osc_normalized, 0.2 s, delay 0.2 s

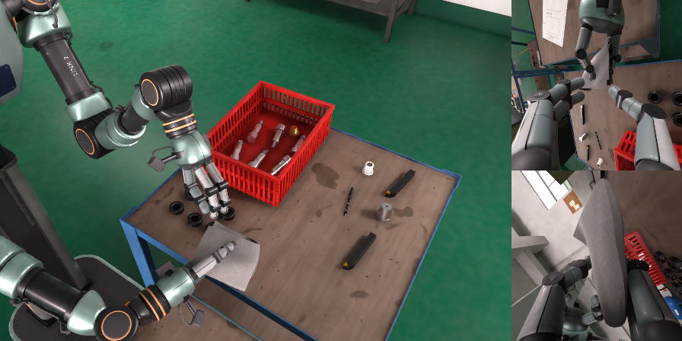R 665 116 1096, 24 97 1, -51 13 -85, 2, tips 0 -11 147, 12 9 148, -12 7 147. L 617 140 1168, 54 -26 -80, -80 15 -59, 35, tips 0 26 146, 12 -25 146, -12 -26 147. Camera 964 -227 1788, -38 57 -72, 83 55 0

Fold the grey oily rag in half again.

[-0.003, 0.000, 0.002, 0.000, 0.000, 0.000, 1.00, 0.000, 0.000, 0.000, 0.000, 0.000, 0.000, 0.000, 0.000, 0.000, 0.018, -0.007, -0.074, -0.016, -0.066, -0.024, 0.45, 0.000, 0.000, 0.000, 0.000, 0.000, 0.000, 0.000, 0.000, 0.000]
